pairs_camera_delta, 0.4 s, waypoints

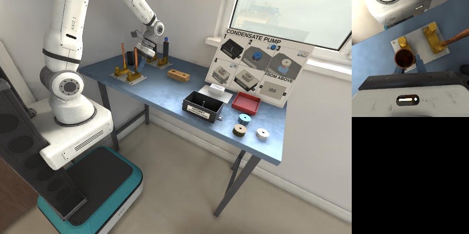R -208 -262 852, -47 83 29, -62 -55 56, 26. Camera 1222, 9 -76 -64

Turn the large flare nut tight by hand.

position x=+1 y=+2 z=-1 rotation rx=-1.8 ry=+13.9 rz=+11.2 grip=-5
